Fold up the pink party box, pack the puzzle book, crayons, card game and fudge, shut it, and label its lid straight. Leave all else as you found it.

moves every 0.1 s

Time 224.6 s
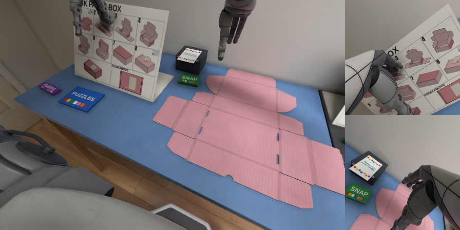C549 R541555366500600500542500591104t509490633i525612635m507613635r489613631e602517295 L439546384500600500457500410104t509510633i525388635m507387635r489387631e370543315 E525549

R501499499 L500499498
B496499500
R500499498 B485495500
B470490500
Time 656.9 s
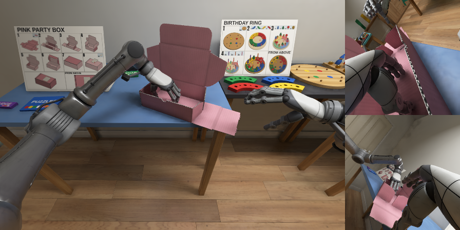C541 R571582340435568534440427532104t509490633i525612635m506613636r489613631e655568239 L494599386511598517407504538065t512491633i524410635m506408635r489407632e413580329 E500541

R504529492507500513500e486567483
R505530492507500513500e482563483
R505530492506500513500
R504529492506500513500
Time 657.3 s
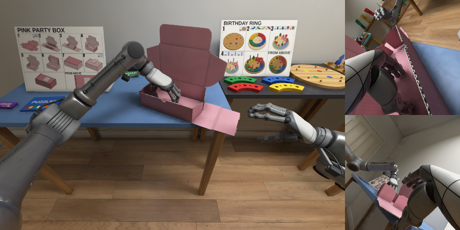C541 R573594337423549541456413523104t509490633i525612635m506613636r489613631e647596231 L494599386511598517407504538065t512491633i524410635m506408635r489407632e413580329 E500541

R503531494507499513500
R502534497507499513500
R498535499505500511500
R495533501505500510500
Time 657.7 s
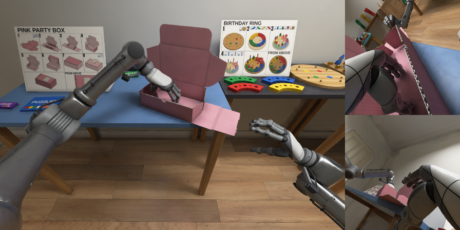C541 R573608335416529545474404514104t509490633i525612635m506613636r489613631e635616228 L494599386511598517407504538065t512491633i524410635m506408635r489407632e413580329 E500541

R494531503504500509500
R493529504504500508500
R492527503504500507500
R492524503503499506500
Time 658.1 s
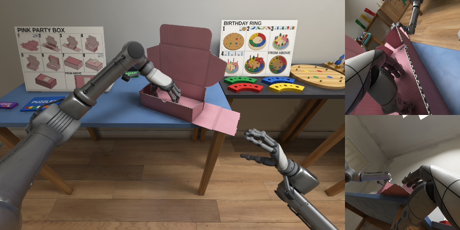C541 R571621337413514547487401506104t509490633i525612635m506613636r489613631e625628230 L494599386511598517407504537065t512490633i524410635m506408635r489407632e413580329 E500541

R494514502502499504500
hold
hold
hold
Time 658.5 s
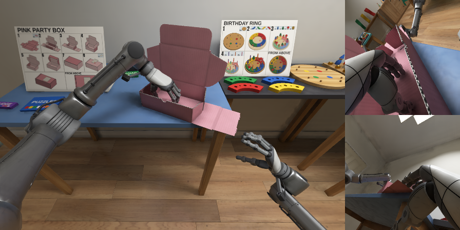C541 R569624337412510546491400504104t509490633i525612635m506613636r489613631e622631232 L494599386511598517407504537065t512490633i524409635m506408635r489407632e413580329 E500541

hold
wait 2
R500500501
hold
hold
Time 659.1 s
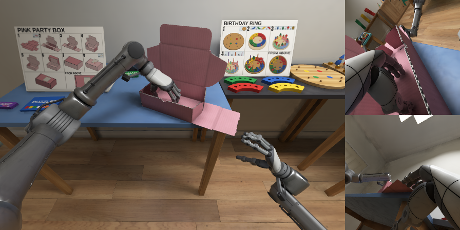C541 R569624337412510546491401504104t509490633i525612635m506612636r489613631e622631232 L494599386511598517407504537065t512490633i524409635m506408635r489407632e413580329 E500541

hold
R493499502t501506501i500495501m500497500r500496500
R488499504i500494501m500495500r500494500
R487498505r500494500
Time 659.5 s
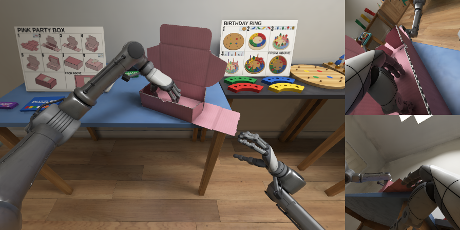C541 R566624339412510546491401504096t510495634i525607636m506609635r489609631e621631233 L494599386511598517407504537065t512490633i524409635m506408635r489407632e413580329 E500541

R488499505500501499500t500502500i500499500m500500499
R488499505t500509501i500496501m500499500
R487499506t500501500i500501500
R487500506t500498499i500501499m500498500
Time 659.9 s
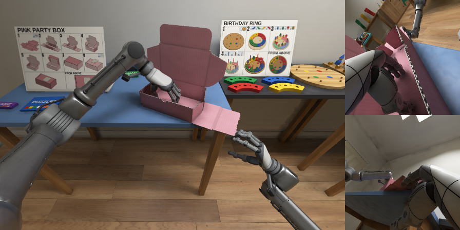C541 R561624341412511547490401505091t510500634i525605636m506607635r489607631e619633236 L494599386511598517407504537065t512490633i524409635m506408635r489407632e413580329 E500541

R488499505
R492493504t500498500m500499500
R495487503499500499500t500499500
R498483501499500498500
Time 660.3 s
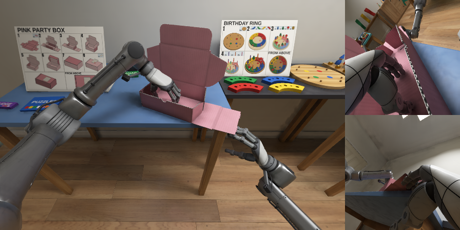C541 R558620343412512547489401505094t510496634i525606635m506606635r489607631e618633237 L494599386511598517407504537065t512490633i524409635m506408635r489407632e413580329 E500541

R499482500499500497500
R499481499498500497500
R498481499498500496500
R497481500498501496500
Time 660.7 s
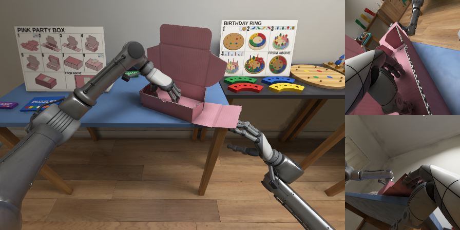C541 R558613343413518546484402508094t510496633i525606635m506606635r489607631e623629237 L494599386511598517407504537065t512490633i524409635m506408635r489407632e413580329 E500541

R496480502498500496500
R495481503498500496500m500501500
R494483504498500496500
R494483503498500496500
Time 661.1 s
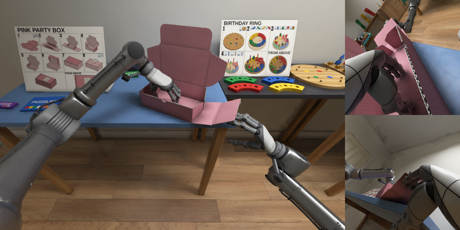C541 R556605344415525546478403512094t510496633i525606635m506606635r489607631e628625239 L494599386511598517407504537066t512491633i524409635m506408635r489407632e413580329 E500541

R494484502498500496500
R494485503498500496500
R493485503498500496500
R494486503498500496500
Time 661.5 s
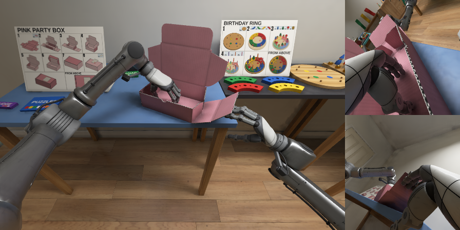C541 R554599346416532544472405515094t510496633i525606635m506606635r489607631e633619243 L494599386511598517407504537066t512491633i524409635m506408635r489407632e413580329 E500541

R494487503498501496500m500502499
R494488503499501496500
R493488503499500497500m500502500
R493489503498500497500
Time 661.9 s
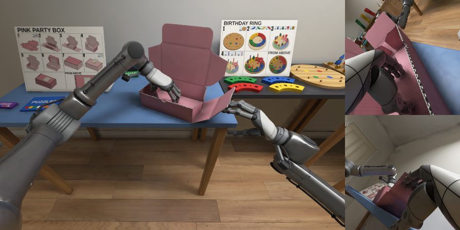C541 R551595347418537544467407517094t510496633i525606635m507607635r489607631e636615246 L494599386511598517407504537066t512491633i524409635m506408635r489407632e413580329 E500541

R494490503498500497500m500500501
R497493502499500498500
hold
R499499500i500501501
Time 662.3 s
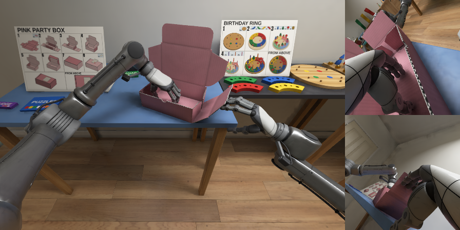C541 R550592348419539544465408519094t510496633i525606635m507607636r489607631e638611249 L494599386511598517407504537066t512491633i524409635m506408635r489407632e413580329 E500541

Rm500500499
Ri500501500
hold
R498500500
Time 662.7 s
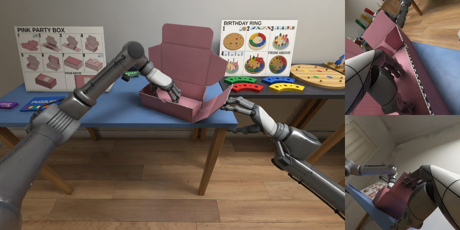C541 R550592348419539544465408518094t510496633i525606636m507607635r489607631e638611249 L494599386511598517407504537066t512491633i524409635m506408635r489407632e413580329 E500541

hold
hold
hold
R496496501499500498500t501504500i500498499m500495500r500495500
R493492503498500496500t501508501i500494500m500492501r500492500
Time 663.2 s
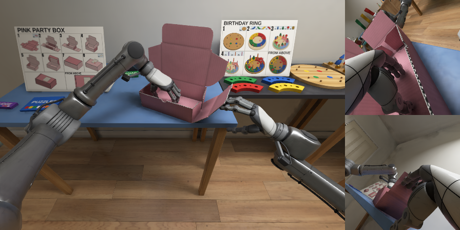C541 R550592348419540543465408519092t510497634i525605636m507605635r489605631e639611249 L494599386511598517407504537066t512491633i524410635m506408635r489407632e413580329 E500541

R492490504498500496500t502510501i500492500m500490501r500490500
R493490504498500496500t502511500i500491500m500489500r500489500
R493490504498499496500t502509500i500490500m500494500r500494500
R493488503498499495500t500502500i500496500m500496500r500494500
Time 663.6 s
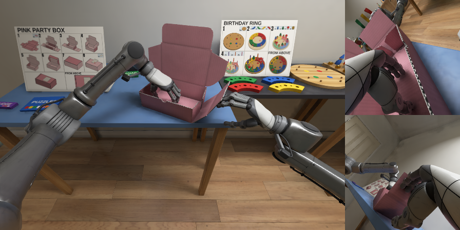C541 R547588350422546542459411521066t512510634i525593635m507592635r489593631e642603255 L494599386511598517407504537066t512491633i524409635m506408635r489407632e413580329 E500541

R492488504498500495500t500502500i500496500m500497500
R491489504498500495500t500502500i500499500m500499500
R490490506497500494500t501513499i500493500m500498500
R489489507497500494500t501523497i499487499m500494499
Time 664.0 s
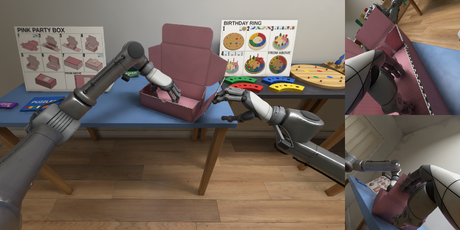C541 R544584352425554539452416525058t513514634i525589636m507589635r489589631e645593261 L494599386511598517407504537066t512491633i524409635m506408635r489407632e413580329 E500541

R488489507497500494500t500499500i501500500m499500500
R488490506497500494500i500505500m500502500
R487490506497500494500t498487501m500505501
R486491505498500494500i500502500
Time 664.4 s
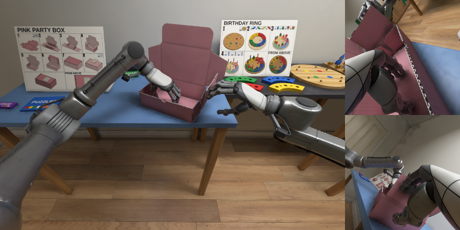C541 R539580355430562536445421529057t513515634i525588635m506588635r489589631e647580270 L494599386511598517407504537066t512491633i524409635m506408635r489407632e413580329 E500541

R486493505498500495500m500503500
R486494506498500496500m500502500
R485494506498500496500i500501500
R486496506498500496500
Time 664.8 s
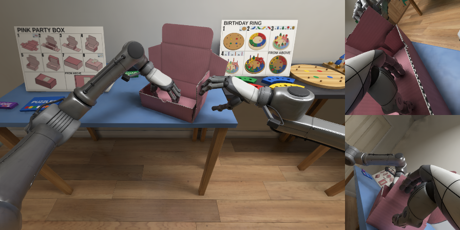C541 R533578358435567534440426531060t512513634i525588635m506590635r489589631e646570278 L494599386511598517407504537066t512491633i524409635m506408635r489407632e413580329 E500541

R487498506
R488499506500500499500i500501500
R488501505500500498500m500499500
R489503505499501497500i500502500
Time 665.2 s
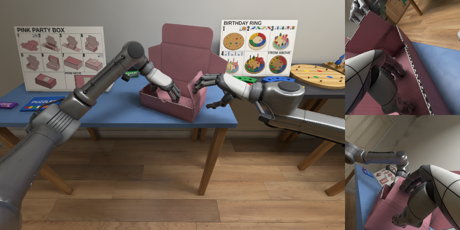C541 R528578360437570533438428532059t512513634i525587635m506589635r489589631e644566284 L494599386511598517407504537066t512491633i524410635m506408635r489407632e413580329 E500541

R490504505
R491504504499500498500i501503500
Ri501504500
R497501501
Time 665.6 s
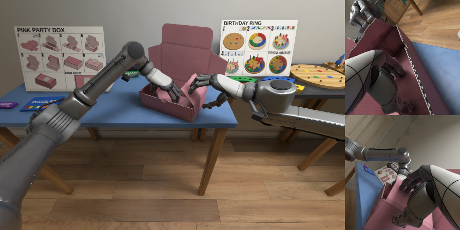C541 R525579362439572533436430533059t512513634i525589635m506588635r489589631e642564287 L494599386511598517407504537066t512491633i524409635m506408635r489407632e413580329 E500541

Ri500502500
hold
R498500500t500502500i499499500m500499500r500498500
R496502502499500499500t501504500i499495500m500496500r500496500
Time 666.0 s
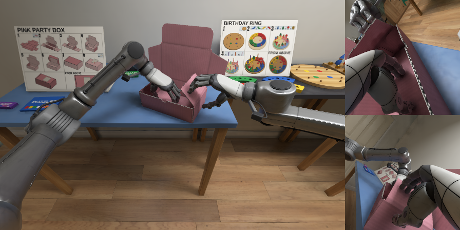C541 R525580362439572533436430533060t512513634i525591635m506588635r489589631e642564288 L494599386511598517407504537066t512491633i524409635m506408635r489407632e413580329 E500541

R493504504
R492504505499500498500t500501500i500499500m500500501
R493504504499500498500t500507499i500497500m500498500
R494503503498500496500t501514499i500493500m500497500
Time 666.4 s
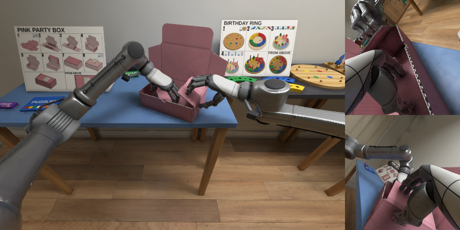C541 R523581364440573532435432534052t513517634i525587635m507585635r489586631e640563291 L494599386511598517407504537066t512490633i524409635m506408635r489407632e413580329 E500541

R495503501497500495500t501517497i500490499m500496499
R496501501496500494500t499496500i500501500m500500501
R496501501496500493500t499494500
R495501501496500492500t499492501i500505501
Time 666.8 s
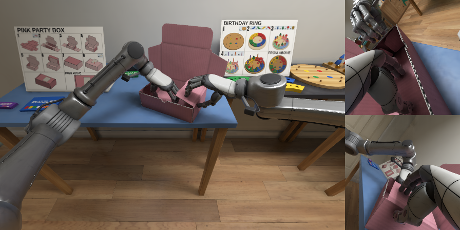C541 R522583364446580528430439537048t513519634i525583635m507583635r489586631e638551294 L494599386511598517407504537066t512491633i524410635m506408635r489407632e413580329 E500541

R497501501496500492500i500501500m500502501
R498502501496500492500t500500501
R498503501496500491500t500502500
R496504501496500491500m500501500
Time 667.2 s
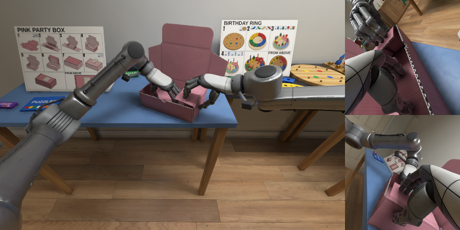C541 R521584364456587523423450540052t513516635i525584635m507585636r489585631e634536298 L494599386511598517407504537066t512490633i524409635m506408635r489407632e413580329 E500541

R496505501495500491500
R496505501495500491500
R496504501496500492500
R496504501496500492500
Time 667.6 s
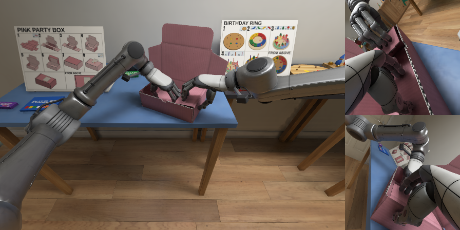C541 R521586365466593517418462543052t513517634i525584635m507586635r489585631e627523301 L494599386511598517407504537065t512490633i524409635m506408635r489407632e414580329 E500541

R497504501496500492500
R497504501496500492500e480477508
R498503500496500492500m500499500e480479508
R498503500496500492500
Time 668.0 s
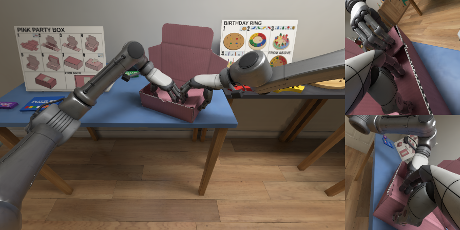C541 R520588365477597512414474545052t513517634i525584635m507586635r489585631e620513304 L494599386511598517407504537066t512490633i524409635m506408635r489407632e413580329 E500541

R498503500497500493500
R498504500497500493500
R499505501497500494500m499499501
R499504501497500494500m499498501
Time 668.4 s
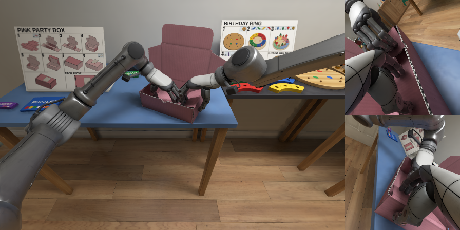C541 R520590365486599507413484546052t513517634i525584635m507586635r489585631e613506306 L494600386511598517407504537065t512490633i524409635m506408635r489407632e414581329 E500541

R499503500497500494500
R498502499m500498500
hold
hold
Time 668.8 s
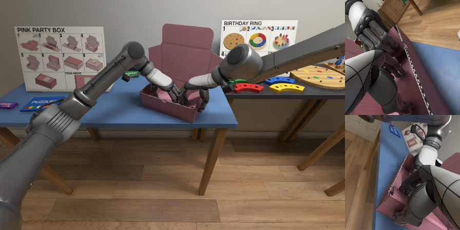C541 R520591365491599504412490546051t513517634i525584635m506585636r489585631e608502307 L494600386511598517407504537065t512490633i524409635m506408635r489407632e414580328 E500541

R500500500
Rt500502500i500499500r500499500
R501502499501500498500t501505500i500495500r500495500
R502503498502501496500
R503504498502501495500t501505500i500501500r500495500
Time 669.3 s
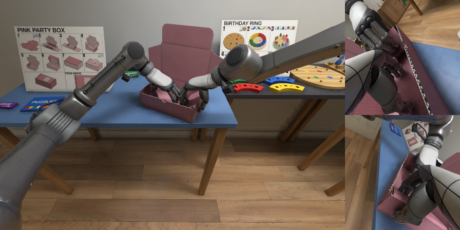C541 R521592364494600506412491547047t514520634i525583635m506584636r489582631e607501306 L494600386511598517407504537065t512490633i524409635m506408635r489407632e413580328 E500541

R503504498502500494500t501504500i500501500r500496500
R503504498503500494500t501504500r500496500
R503502497503500494500t501504500r500499500
R503501497504500495500t501504500r500501500
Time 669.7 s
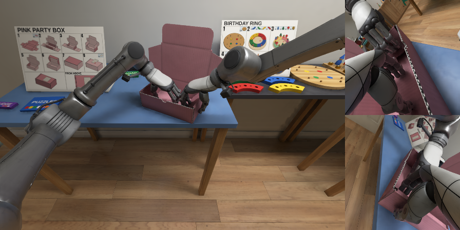C541 R522593364502599510411497546043t514525634i525584635m506584636r489579631e602495305 L494600386511598517407504537065t512490633i524409635m506408635r489407632e414580328 E500541

R502499498504501495500t501504500
R502499498505501494500t501504500i500499500m500499499
R502499497505500494500i500499500
R503500497504500495500t501503500i500499500
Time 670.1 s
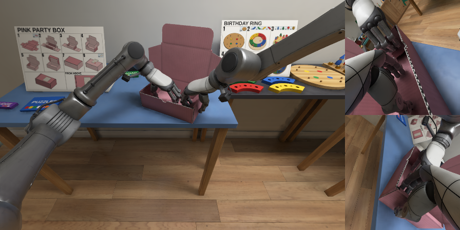C541 R524593363509598517412500547039t515530634i525586636m506584635r489580631e595488304 L494600386511598517407504538065t512490633i524409635m506408635r489407632e414580328 E500541

R503501498504500496500t500503500i500499500
R502500498504500497500i500499500m501500500
R502500497503500497500t500502500i499500500
R502501498502500498500t500502500
